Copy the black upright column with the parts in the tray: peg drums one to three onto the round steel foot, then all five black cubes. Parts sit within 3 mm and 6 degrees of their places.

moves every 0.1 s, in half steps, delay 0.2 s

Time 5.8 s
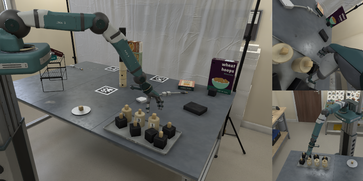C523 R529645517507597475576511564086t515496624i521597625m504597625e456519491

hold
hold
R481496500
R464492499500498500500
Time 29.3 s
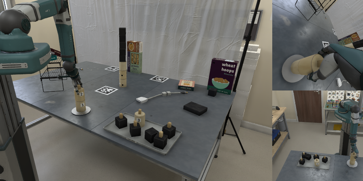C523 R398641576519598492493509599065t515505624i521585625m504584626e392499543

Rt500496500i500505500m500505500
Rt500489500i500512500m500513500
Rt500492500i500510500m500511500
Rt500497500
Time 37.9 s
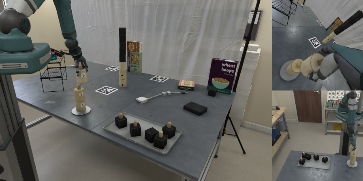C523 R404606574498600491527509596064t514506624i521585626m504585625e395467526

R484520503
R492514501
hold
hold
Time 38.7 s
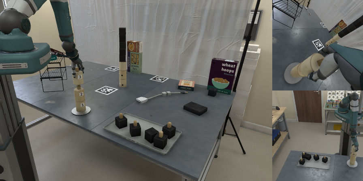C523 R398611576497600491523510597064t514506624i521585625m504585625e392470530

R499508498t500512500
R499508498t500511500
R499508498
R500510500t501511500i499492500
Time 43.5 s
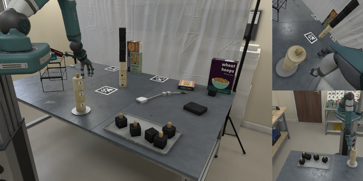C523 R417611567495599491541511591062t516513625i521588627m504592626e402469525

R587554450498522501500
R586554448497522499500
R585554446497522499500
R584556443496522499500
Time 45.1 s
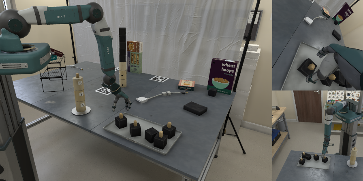C523 R477652530486598489582517555082t515499624i521595626m504595626e447508507

hold
hold
R500530500t500505500i500496500m500496500
R501560497
R501572497t500505500i500496500m500496500
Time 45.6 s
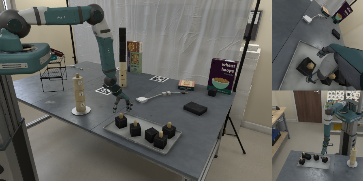C523 R478653528487598489582517554082t515499624i521595626m504595626e448510506

R502566499500502500500t500505500i500496500m500495500
R499548498t500505500i500496500m500495500
R499530498t500505500i500496500m500495500
R500516500t500505500i500495500m500495500
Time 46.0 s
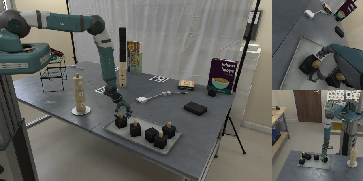C523 R478667528486598489582518554071t515504624i521590625m504591626e448524506

R498508501t500505500i500495500m500495500
R501502502t500504500i500495500m500495500
R500502500t500499500i500495500m500498500
Rt500503500i500499500
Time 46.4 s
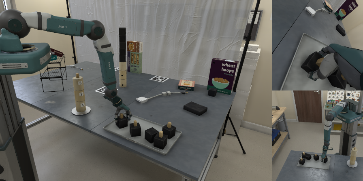C523 R478672528486598489583518554059t515510624i521584625m504584626e448528506

Rt500506500i500499500
Rm500499499
Ri500498500
R500500500500502500500
R502502499505512503500m500498500
R503504497510524505500
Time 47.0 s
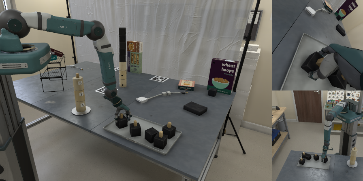C523 R478672528486598489583518554058t515510624i521583625m504583625e448529506

R503504495513530506500
R501504496513530506500
R500504494513530506500
R500504494515530506500
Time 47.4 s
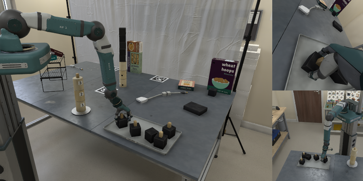C523 R478672528482598498589517542058t515510624i521583625m504583625e448529505

R500504494514530504500
R500504494514528504500
R500504494516528503500
R498502494516530503500
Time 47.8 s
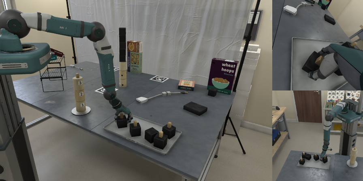C523 R478672528480597513596517523058t515510624i521583626m504583625e449530504

R498502494518530503500
R498504494517528501500
R498504494519526500500
R496502495519526500500
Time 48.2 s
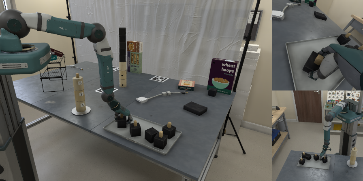C523 R478672528482595526598517507058t515510624i521583626m504584625e449532503

R496502495515520499500
R499498496508512499500
R500480500
R497456503502500499500
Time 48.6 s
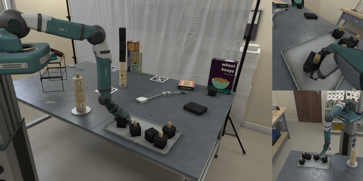C523 R478673527489590543598517489058t515510624i521583626m504584625e449534502

R484438514500496500500
R468430525500490500500
R452426539500486500500t502505500
R438424548500482500500
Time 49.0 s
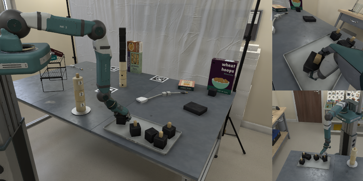C523 R477664528490589545598517488058t515511624i521583626m504584625e450526503

R434426554498480501500
R434426556498478501500
R431426552500478500500
R427424552500478500500t499505500
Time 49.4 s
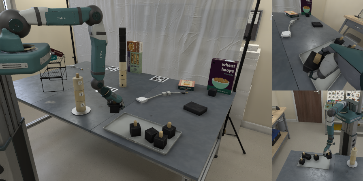C523 R465648537485589542599517500058t517511625i521583626m504584625e444509511

R425424552498476501500
R425424552498476501500
R427426552500476500500
R428428551500478500500
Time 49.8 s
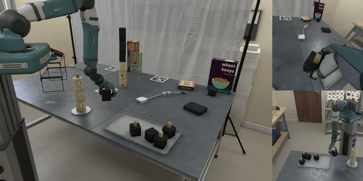C523 R450631547478590538597516517057t516511625i521583626m504584625e433493519

R428428549500478500500
R427426547500476500500
R424426544500476500500
R423426542498476501500
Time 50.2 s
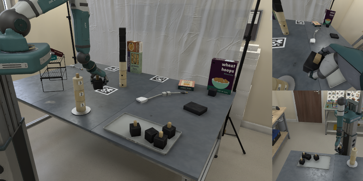C523 R435615557473590534593516533057t516511625i521583626m504584625e420477521

R421426541498476501500
R421426541500478500500
R423434540500478500500
R428448538500480500500
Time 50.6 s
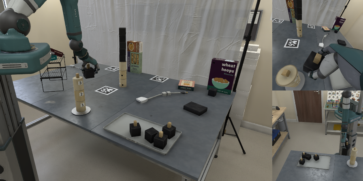C523 R419599566468591527586516549057t516511625i521583626m504584625e405462518

R437474533500482500500
R447496530500486500500t499504500
R463516521501492502500
R478528511500496500500
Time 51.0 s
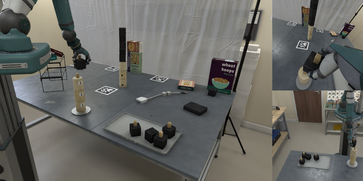C523 R404588573465591522578515561057t516511625i521583626m504584625e394454514

R491530505
R496526501
R498514501500500500500
hold
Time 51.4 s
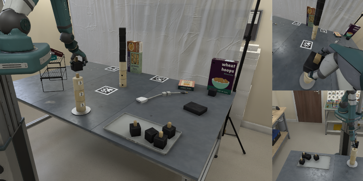C523 R399593576463591520575515565057t515511625i521583626m504584625e392458519

R499500498
hold
hold
R501504497
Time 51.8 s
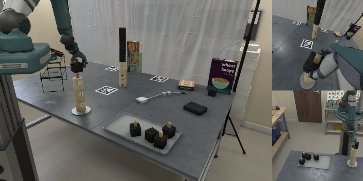C523 R399595576463591520574515565057t515511625i521583626m504584625e392460521

R503508495500502500500
R502510493
R503510495500502500500
R501508497
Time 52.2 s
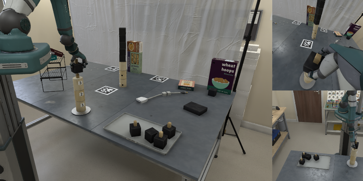C523 R399596575463591521575516565057t515511625i521583626m504584625e393460521

R500508500
R500510500500500500500
R501510502
R500510500
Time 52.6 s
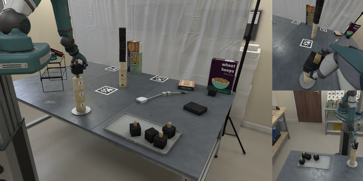C523 R399598575463591521575516564057t515511625i521583626m504584625e393462522

R500510500
R500512500
R500512500
R500510500
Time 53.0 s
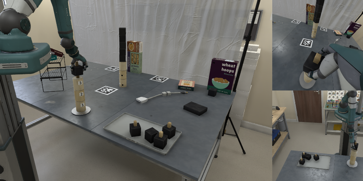C523 R399600575463591521575516564057t515511625i521583626m504584625e394464524

R500510500
R500510500
R500510500
R500510500
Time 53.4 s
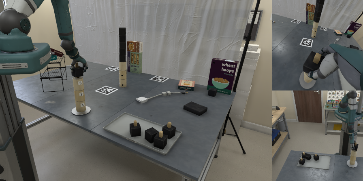C523 R399603575463591521575516564057t515511625i521583626m504584625e394466526

R500510500
R500512500
R500510500
hold
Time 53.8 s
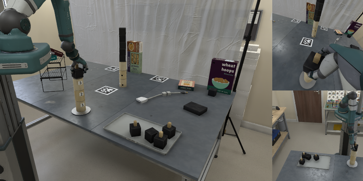C523 R399605575463591521575516564057t515511625i521582626m504584625e395468527

R500502500
hold
hold
R500502500t500503500i500499500m500499500
R500504500t500501500i500499500m500499500
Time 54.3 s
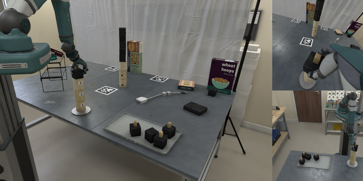C523 R399606575463591521575516564057t515510625i521582625m504583625e395469528

Rt500498500i500502500m500502500
Rt500496500i500504500m500504500
Rt500492500i500509500m500509500
Rt500492500i500509500
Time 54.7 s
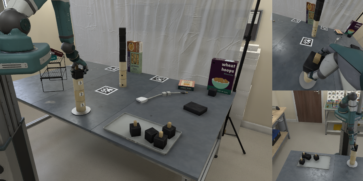C523 R399607575463591521575516564060t515509625i521583626m504584625e395469528

Rt500495500
R502494499i500502500m500501500
R501474497
R504454494500502500500
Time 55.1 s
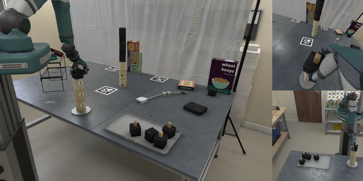C523 R399607575463591521575516564076t515501625i521593626m504592625e395469528

R514436491500504500500
R529432486500508500500
R559458474497512499500
R585492463496516495500
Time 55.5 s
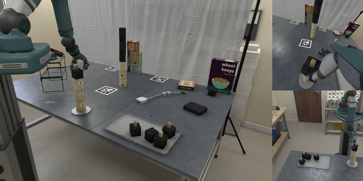C523 R402596574464591522577516562077t515501625i521593626m504592625e394462522

R592522461494516496500
R592542459494514496500
R589550456494512494500
R587552452494512494500
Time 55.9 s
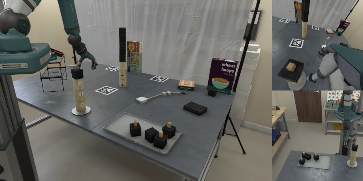C523 R416595567468592523583516554077t515501625i521593626m504592625e401458516

R589552451492510494500
R589552450492510494500
R586550448492508494500
R584548447492508494500
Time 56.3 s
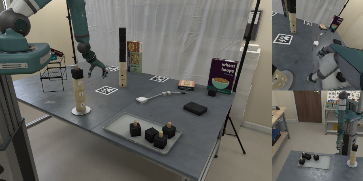C523 R437607557474594520588515545077t515501625i521593626m504592625e415467517

R582548443490508495500
R581548439490506495500
R581548439490506495500
R581550439491506497500
